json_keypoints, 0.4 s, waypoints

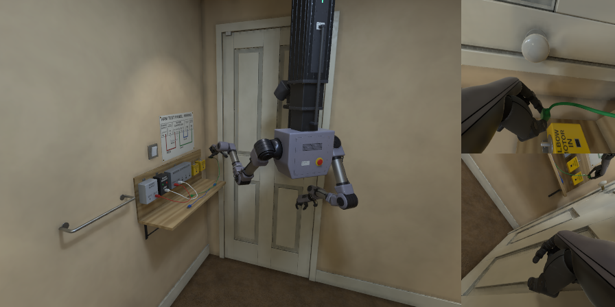R 300 -230 677, 38 -19 -90, 63 77 11, 15, tips 14 25 124, 22 67 126, 5 43 74, -11 40 66, -27 38 59. L 724 373 1039, 49 56 -66, -86 45 -25, 3, tips 15 -33 124, 21 -57 125, 5 -45 63, -12 -43 56, -28 -40 51. Base. Camera -1166 815 1532, 92 -30 -24, -31 -95 0
{"right": {"points": [254.2, -207.5, 785.7, 289.2, -243.8, 675.4, 311.5, -216.5, 679.2], "thumb": [14.4, 25.0, 124.4], "index": [22.3, 67.4, 126.0], "middle": [5.0, 43.4, 73.8], "ring": [-11.3, 39.9, 66.2], "little": [-27.1, 38.1, 59.3]}, "left": {"points": [664.9, 305.1, 1118.4, 714.1, 378.1, 1036.0, 734.2, 367.5, 1042.0], "thumb": [15.3, -32.5, 123.5], "index": [21.4, -57.5, 125.5], "middle": [5.0, -44.5, 62.7], "ring": [-11.8, -43.0, 56.0], "little": [-27.8, -40.4, 50.9]}, "base": [0.0, 0.0, 0.000]}

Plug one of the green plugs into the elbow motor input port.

{"right": {"points": [254.0, -207.5, 785.7, 289.1, -243.6, 675.4, 311.3, -216.4, 679.2], "thumb": [14.2, 24.7, 124.0], "index": [22.7, 68.0, 125.5], "middle": [5.0, 43.4, 73.9], "ring": [-11.3, 39.9, 65.9], "little": [-27.4, 37.9, 58.8]}, "left": {"points": [668.9, 316.9, 1058.4, 710.1, 397.3, 978.7, 728.2, 390.3, 983.5], "thumb": [18.2, -46.2, 119.8], "index": [20.4, -43.5, 120.0], "middle": [5.0, -44.6, 62.7], "ring": [-11.7, -43.0, 56.0], "little": [-27.4, -39.6, 51.5]}, "base": [-0.1, 0.1, 0.000]}
